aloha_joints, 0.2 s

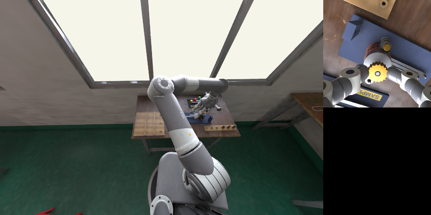R joints -40 70 -80 112 48 88 150, 542 -132 872, 0 0 -100, -45 89 0, 25, tips 0 -24 175, 30 96 176, 0 24 177, -30 95 176. Torso joints 735. Base. Camera 13 164 1595, 59 6 -81, 10 -100 0
[-0.698, 1.214, -1.394, 1.955, 0.844, 1.531, 2.617, 0.17, 0.000, -0.024, 0.175, 0.030, 0.096, 0.176, 0.000, 0.024, 0.177, -0.030, 0.095, 0.176, 0.735, 0.000, 0.000, 0.000]

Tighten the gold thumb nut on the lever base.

[-0.698, 1.214, -1.394, 1.954, 0.845, 1.531, 2.617, 0.21, 0.000, -0.029, 0.176, 0.030, 0.095, 0.176, 0.000, 0.028, 0.178, -0.030, 0.095, 0.176, 0.735, 0.000, 0.000, 0.000]
